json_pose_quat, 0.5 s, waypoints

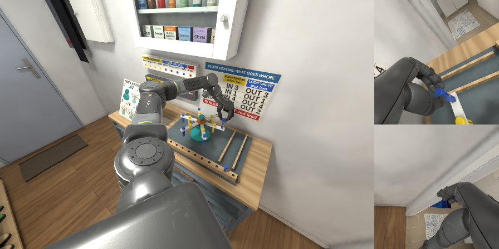R 541 -176 609, -1 0 -100, 100 0 -1, 96, tips 15 -12 123, 21 106 124, 4 106 125, -13 107 122, -28 104 102. L 453 494 199, 2 -7 -100, -63 78 -7, 10, tips 15 -34 124, 24 -59 126, 6 -60 125, -10 -42 56, -22 -42 51. Base. Head 65 40. Camera 28 79 633, 32 69 -65, 90 -43 0
{"right": {"position": [0.541, -0.176, 0.609], "rotation": [0.003, -0.706, -0.708, 0.002], "gripper": 0.096, "thumb": [0.015, -0.012, 0.123], "index": [0.021, 0.106, 0.124], "middle": [0.004, 0.106, 0.125], "ring": [-0.013, 0.107, 0.122], "little": [-0.028, 0.104, 0.102]}, "left": {"position": [0.453, 0.494, 0.199], "rotation": [0.002, 0.332, -0.943, 0.035], "gripper": 0.010, "thumb": [0.015, -0.034, 0.124], "index": [0.024, -0.059, 0.126], "middle": [0.006, -0.060, 0.125], "ring": [-0.010, -0.042, 0.056], "little": [-0.022, -0.042, 0.051]}, "base": [0.000, 0.000, 0.000], "head": [1.131, 0.706]}

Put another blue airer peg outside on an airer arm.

{"right": {"position": [0.540, -0.175, 0.609], "rotation": [0.000, -0.707, -0.707, 0.001]}, "left": {"position": [0.453, 0.494, 0.195], "gripper": 0.000, "thumb": [0.017, -0.049, 0.119], "index": [0.022, -0.051, 0.123], "middle": [0.006, -0.053, 0.123], "ring": [-0.010, -0.043, 0.056], "little": [-0.021, -0.041, 0.051]}}
